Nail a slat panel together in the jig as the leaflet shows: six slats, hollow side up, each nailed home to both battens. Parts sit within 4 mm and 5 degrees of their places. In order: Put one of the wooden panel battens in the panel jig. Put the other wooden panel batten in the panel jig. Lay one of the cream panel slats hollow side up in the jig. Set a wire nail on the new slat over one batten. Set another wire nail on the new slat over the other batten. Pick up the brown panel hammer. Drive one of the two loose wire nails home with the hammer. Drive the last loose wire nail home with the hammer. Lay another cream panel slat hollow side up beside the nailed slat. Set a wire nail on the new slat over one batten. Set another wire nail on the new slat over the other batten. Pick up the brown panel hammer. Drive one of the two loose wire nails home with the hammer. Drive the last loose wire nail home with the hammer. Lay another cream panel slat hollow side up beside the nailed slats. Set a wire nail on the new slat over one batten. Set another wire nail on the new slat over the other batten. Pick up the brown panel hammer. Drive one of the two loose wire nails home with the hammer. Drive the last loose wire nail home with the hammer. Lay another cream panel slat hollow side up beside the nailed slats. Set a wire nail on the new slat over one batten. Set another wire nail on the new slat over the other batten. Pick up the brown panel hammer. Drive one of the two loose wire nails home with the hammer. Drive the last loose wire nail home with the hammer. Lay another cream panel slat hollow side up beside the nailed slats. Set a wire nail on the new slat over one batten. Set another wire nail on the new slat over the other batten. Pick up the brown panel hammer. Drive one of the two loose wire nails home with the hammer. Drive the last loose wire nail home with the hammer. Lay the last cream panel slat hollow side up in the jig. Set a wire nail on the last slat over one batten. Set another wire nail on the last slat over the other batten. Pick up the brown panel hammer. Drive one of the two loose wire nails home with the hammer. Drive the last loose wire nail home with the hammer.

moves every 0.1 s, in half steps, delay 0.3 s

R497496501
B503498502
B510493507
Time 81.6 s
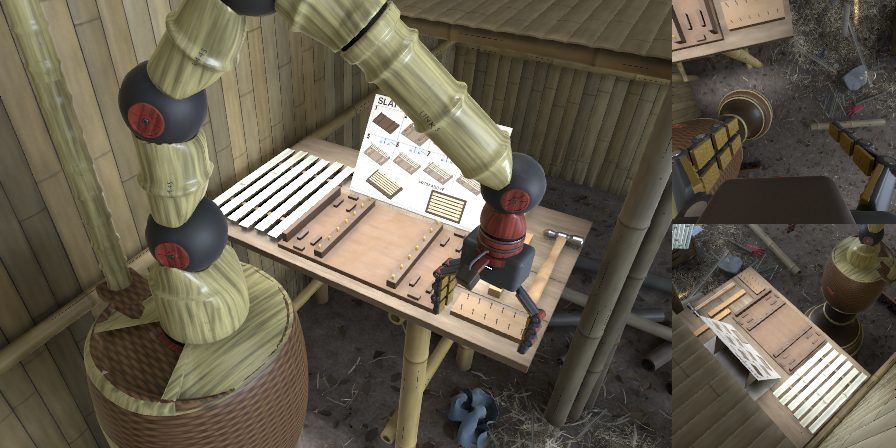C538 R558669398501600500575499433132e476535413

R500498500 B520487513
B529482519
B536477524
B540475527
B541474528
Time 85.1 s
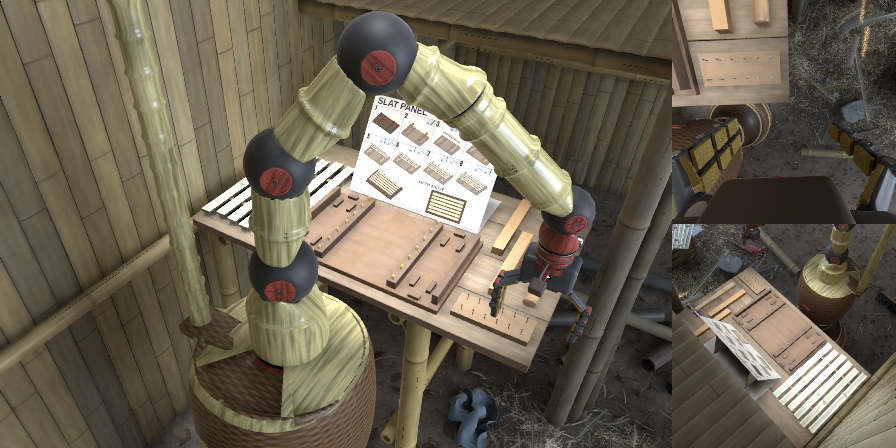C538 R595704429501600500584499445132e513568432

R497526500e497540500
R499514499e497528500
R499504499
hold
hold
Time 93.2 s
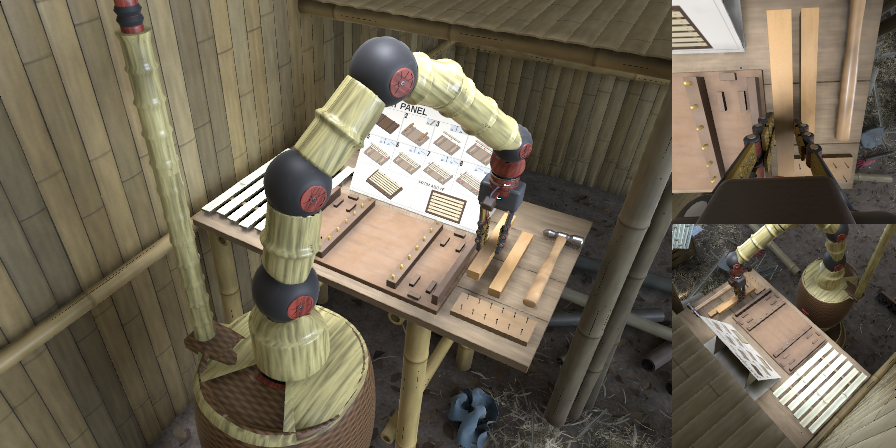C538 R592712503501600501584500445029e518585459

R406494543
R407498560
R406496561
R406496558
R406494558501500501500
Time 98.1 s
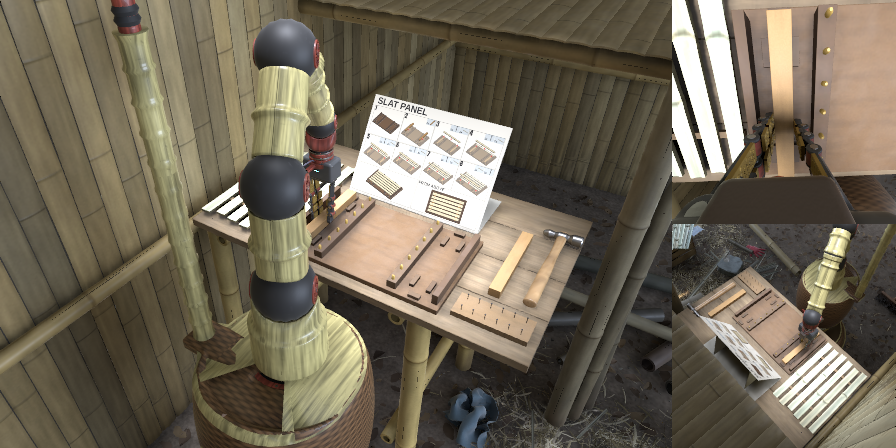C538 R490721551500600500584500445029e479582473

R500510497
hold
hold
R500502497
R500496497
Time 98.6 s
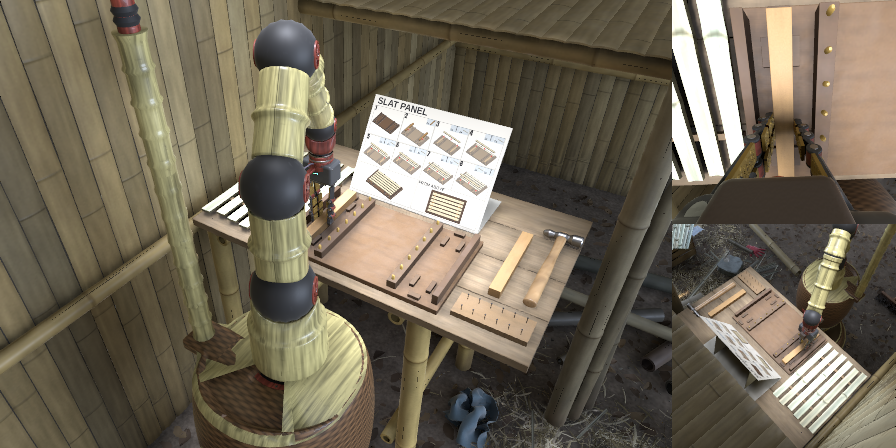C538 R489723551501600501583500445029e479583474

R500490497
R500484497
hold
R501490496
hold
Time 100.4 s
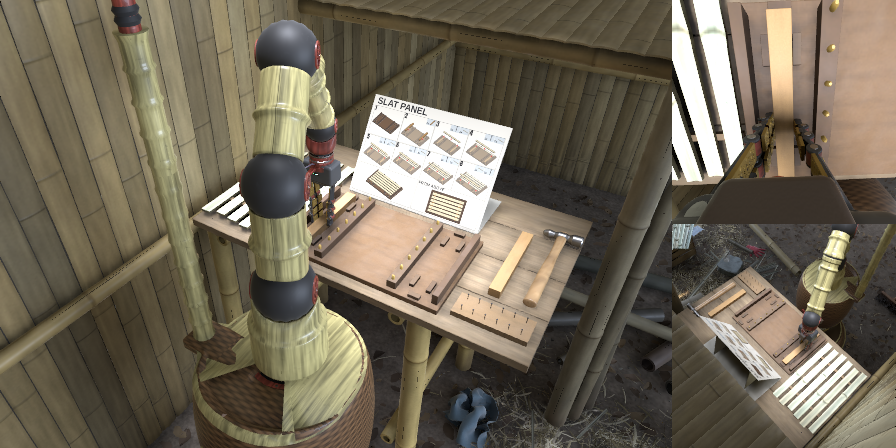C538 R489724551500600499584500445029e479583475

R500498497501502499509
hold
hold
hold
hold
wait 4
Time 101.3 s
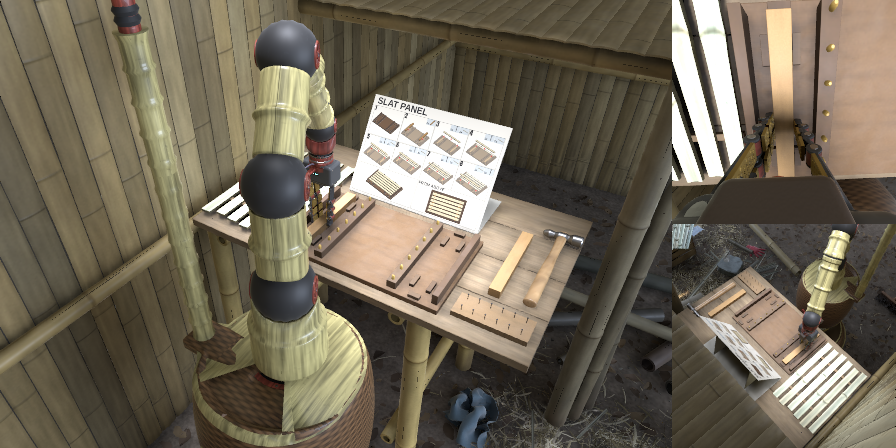C538 R489724551500600499583499445030e479583475

R501476499
R507454495
R532440485
R559442472
R586460463
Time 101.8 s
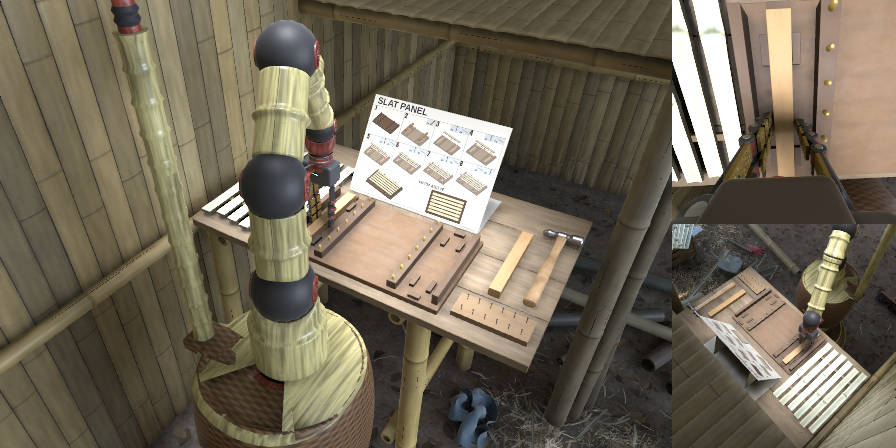C538 R489724551500600499583499445038e479583474

R599482457
R603494455
R603492455
R603492455
R605492454
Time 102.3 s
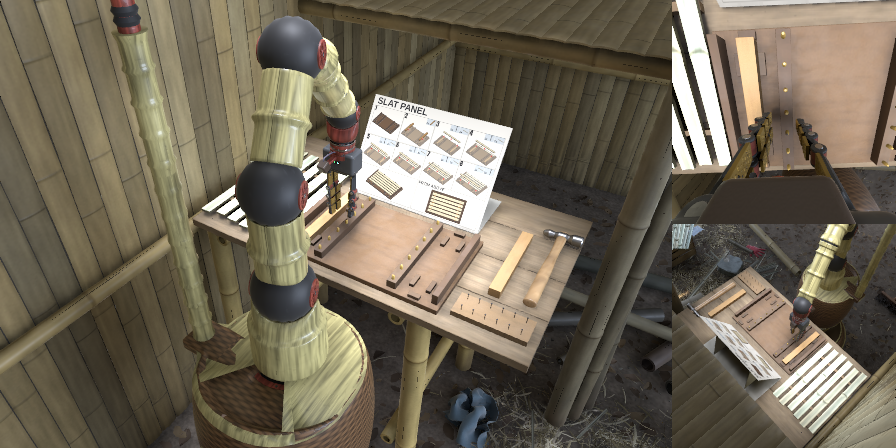C538 R503712545500600500583500444038e483578464

R606492455
R606492455
R606494455501500499500
R606494455
R605492454
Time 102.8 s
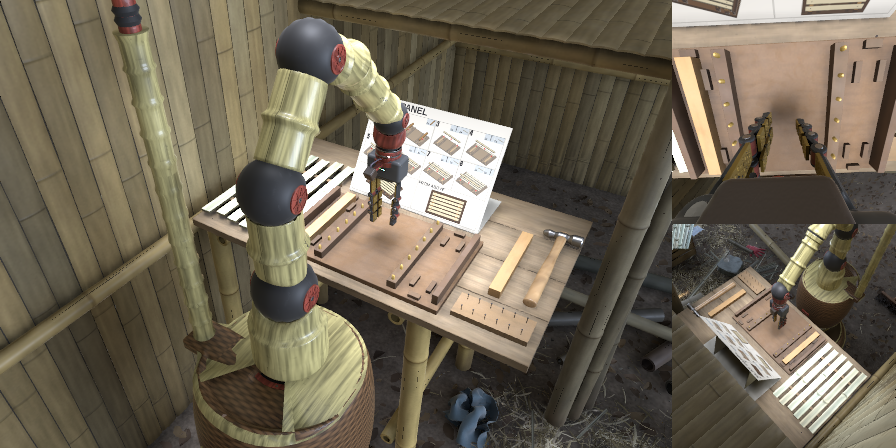C538 R533710533500600500583500444038e490578461

R603492455
R605494457
R605496457
R606498458
R608498459
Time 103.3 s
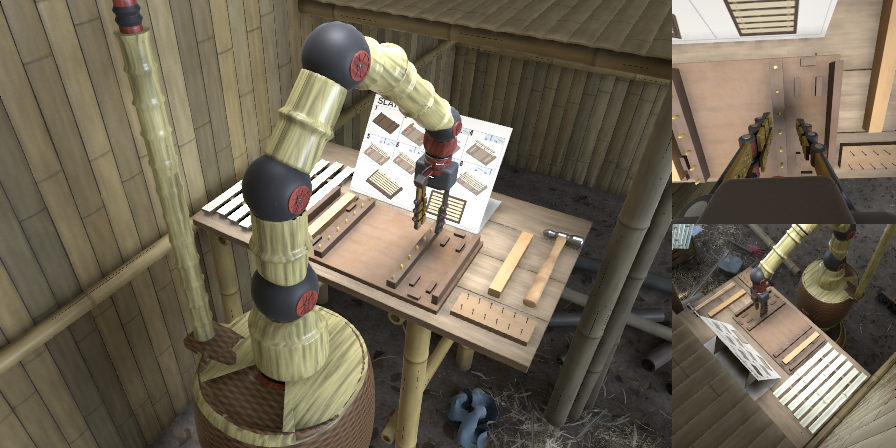C538 R561709522499600501583501444038e500580460

R607502461
R605506462
R599512467499502499500
R586518472
R554530481
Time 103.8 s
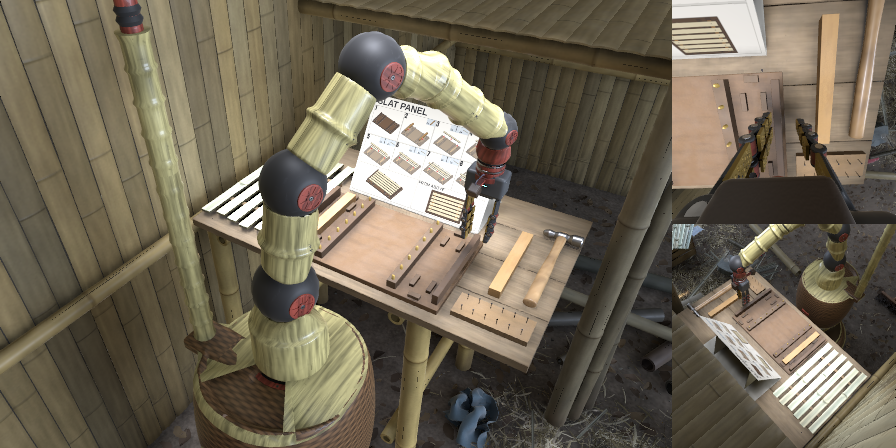C538 R589709511499600501583501444038e515584461

R522536490
R503524497
hold
hold
R497496500
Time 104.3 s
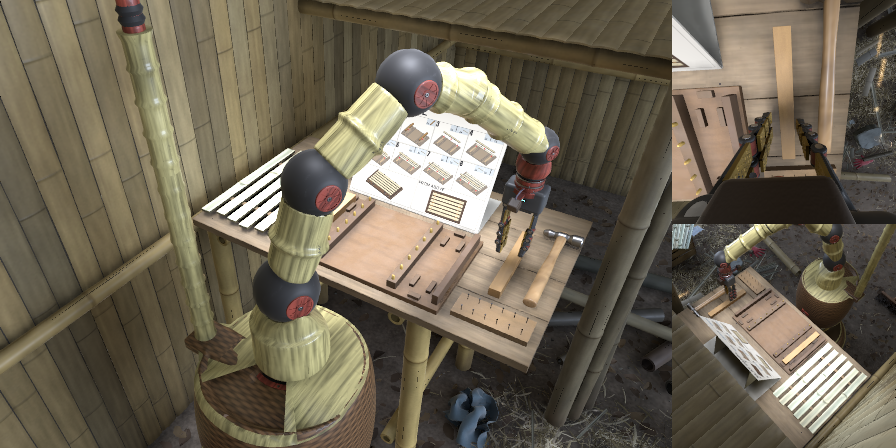C538 R608716505499600500583501444038e528592462

hold
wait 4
R494496500
hold
hold
R497496500
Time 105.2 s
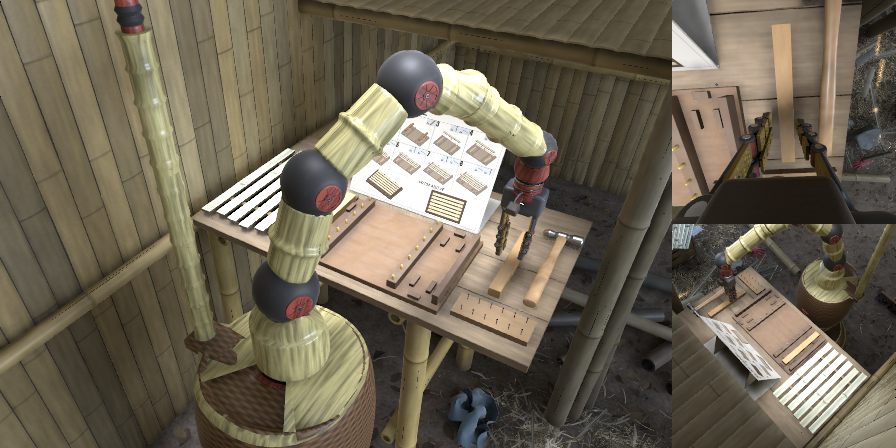C538 R607717505500600500583500444038e528592463

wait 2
R501508499
R504522498
R507536498500498500500
R504538498
R500534500
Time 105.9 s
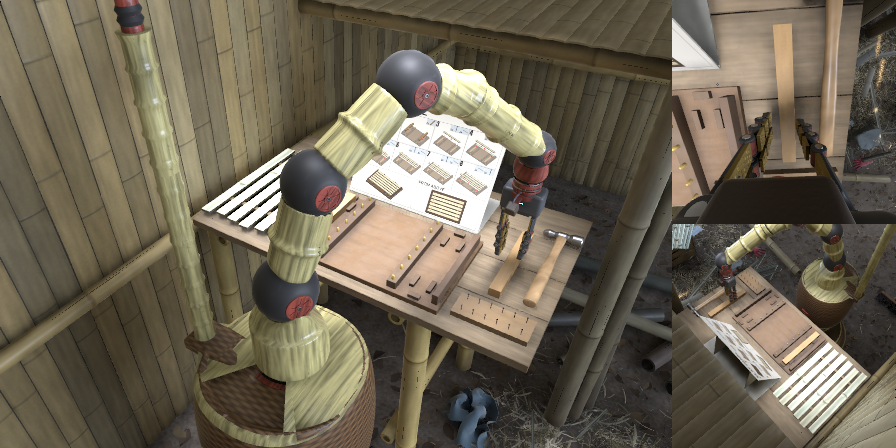C538 R607717505500600500583500444038e529592463

R497526500
R496514499
hold
R499496499
R499496499501500499462
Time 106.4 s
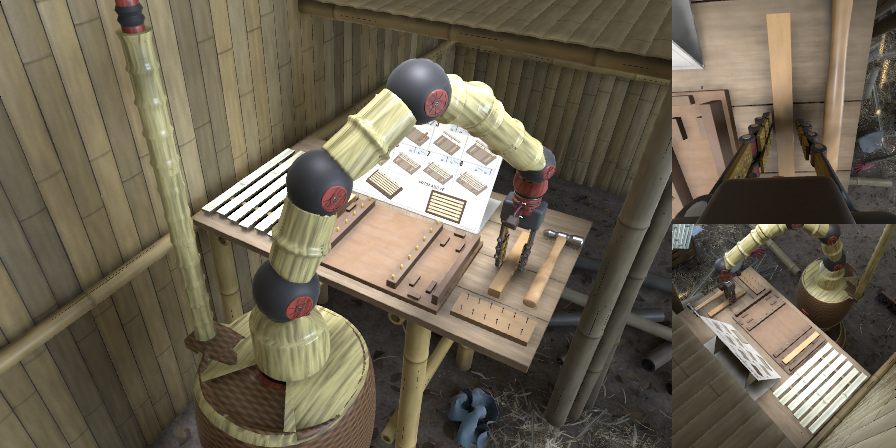C538 R609727505500600500583500444038e533596465

hold
hold
hold
R497496500
hold
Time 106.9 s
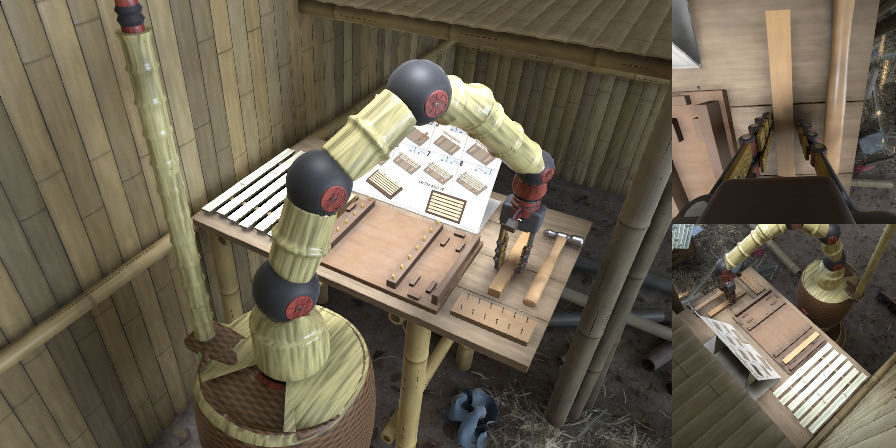C538 R609728505500600500583500444038e533597465

hold
hold
hold
hold
hold
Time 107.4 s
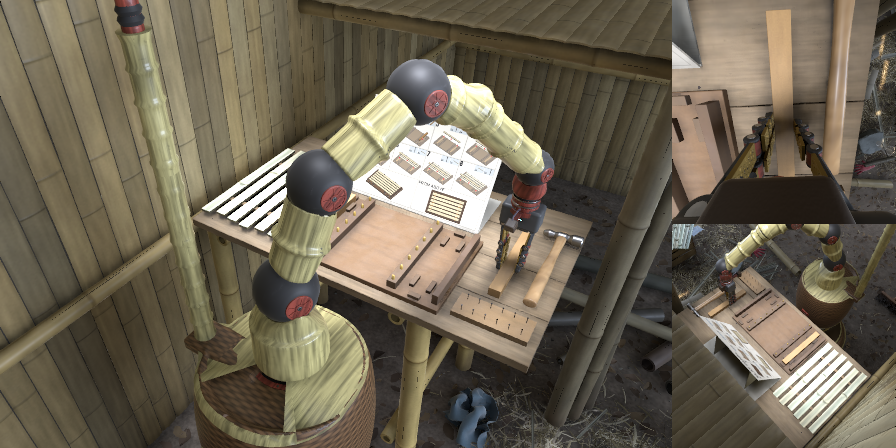C538 R609728505500600500583500444030e533597465

hold
R499476499
R496456496
R481438476
R464438450
R450446429
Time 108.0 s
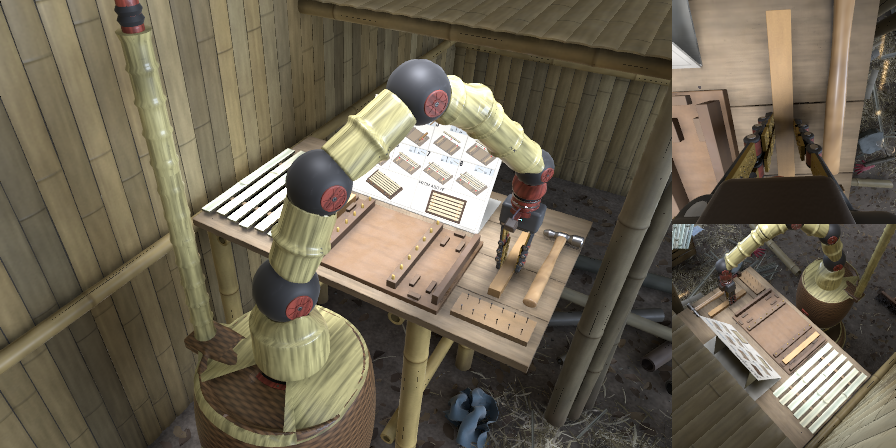C538 R608728505500600500583500444029e533596464

R441458421499500501500
R431470436
R422474461
R411484501
R406490537
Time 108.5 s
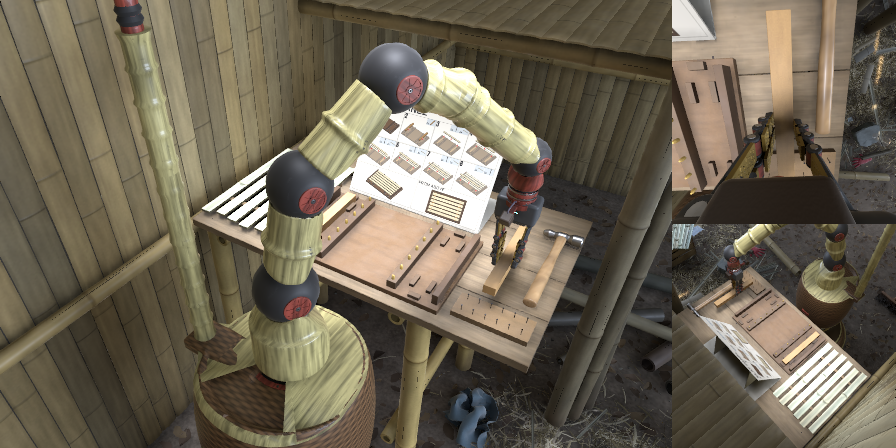C538 R599714492501600501583500444029e519585454

R406496555
R409496558
R411498552
R419504546501500501500
R442522532
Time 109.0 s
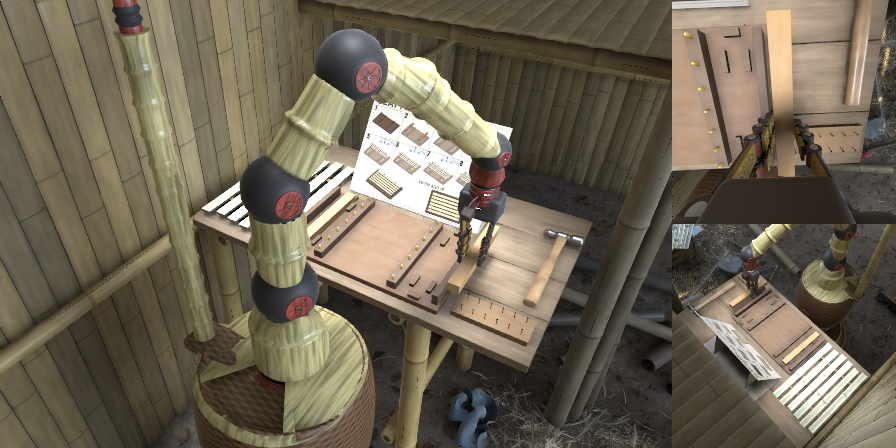C538 R577710493501600500583499444029e503579451

R470538519
R489544506
R499538501
R499520499
hold
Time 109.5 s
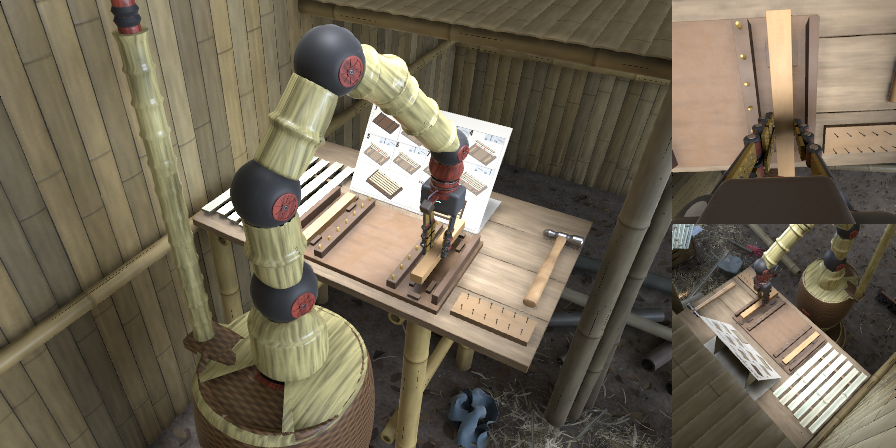C538 R560715504501600500583499445029e497579453

hold
R499496499
hold
hold
hold
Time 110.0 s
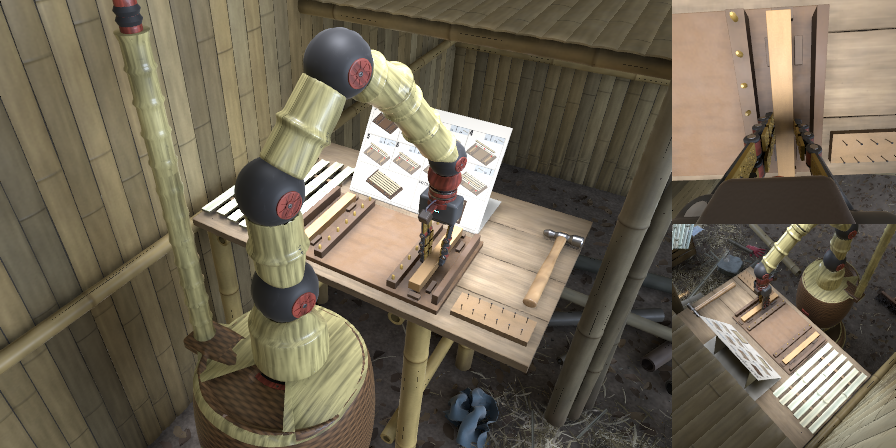C538 R560720504500600500583500444029e500580455

hold
hold
hold
R501498499
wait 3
R504498496
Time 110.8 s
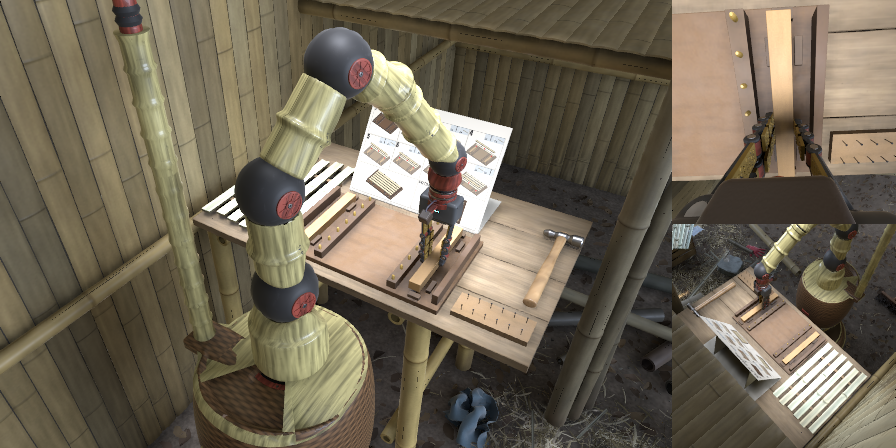C538 R560721504500600500583500444029e500580455

R508500494
R507500495
hold
hold
hold
hold
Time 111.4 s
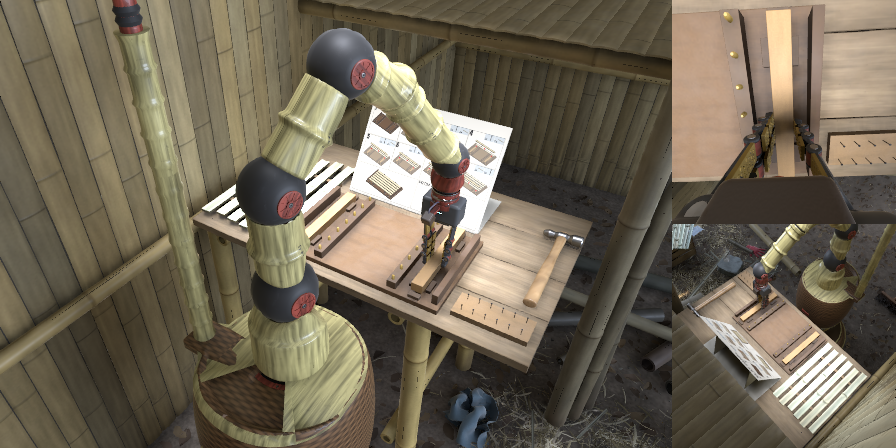C538 R561721504500600500583500444029e501581455

hold
hold
R499498499
R497498500500498500500
hold
R499498499
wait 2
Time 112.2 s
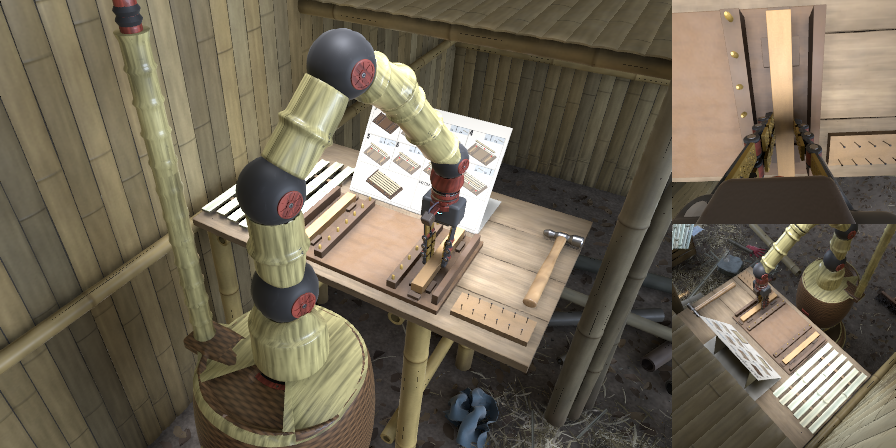C538 R561721504500600500584500445029e501581455

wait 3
R499502499
R499508499
R499512499
R499510499
hold
hold
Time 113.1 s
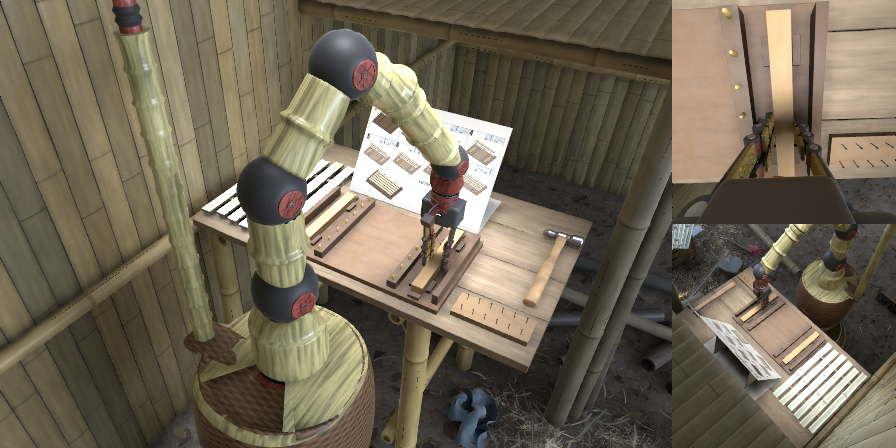C538 R561723504500600500584500445029e502581456

hold
R499500499500502500514
R499500499500502500509
hold
hold
R500498497
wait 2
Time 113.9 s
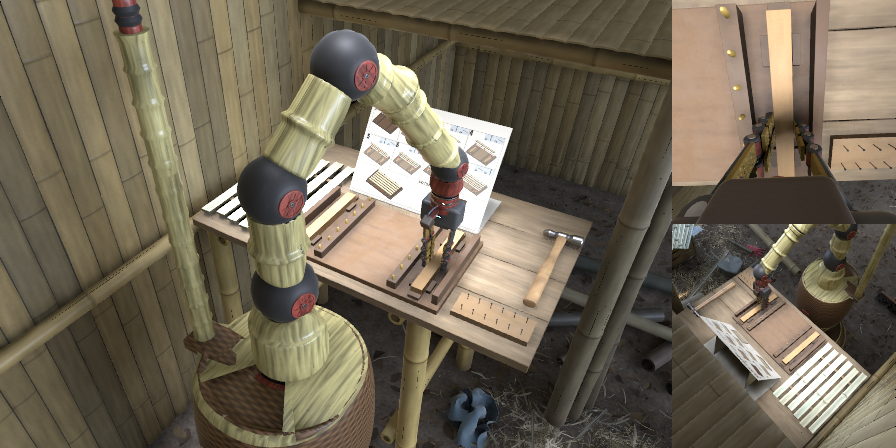C538 R561724504500600500583500445029e502582456

hold
R499498499
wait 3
R499474499
R504454496500500500462
R526444480
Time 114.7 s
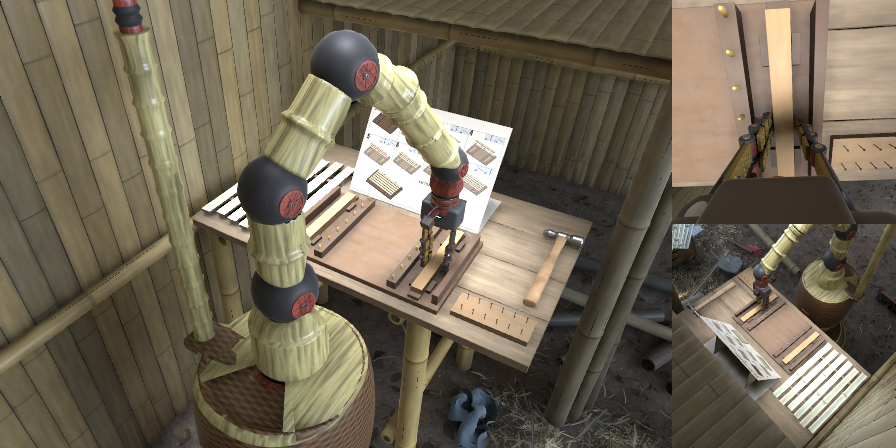C538 R561724504500600500583500444038e502582456

R551452460
R576470444
R587492438500498500500
R583524440499498499500
R569552449
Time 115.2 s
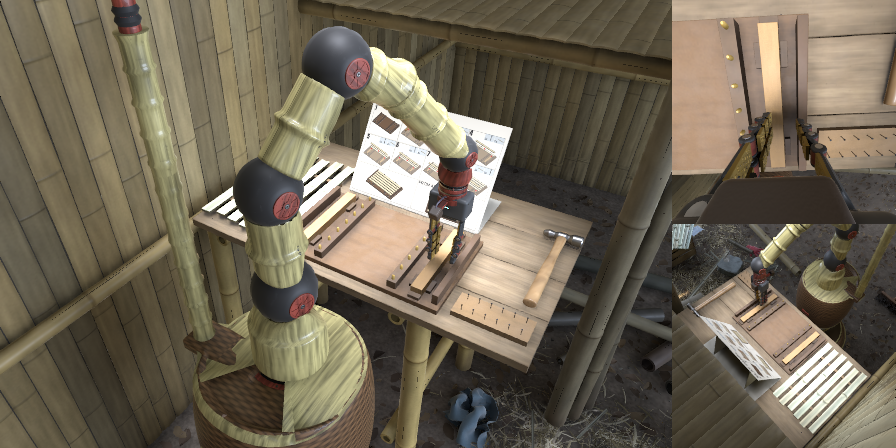C538 R564716501500600500583500445038e500579452

R546566466
R526564480
R511548491
R501532496
R497520500
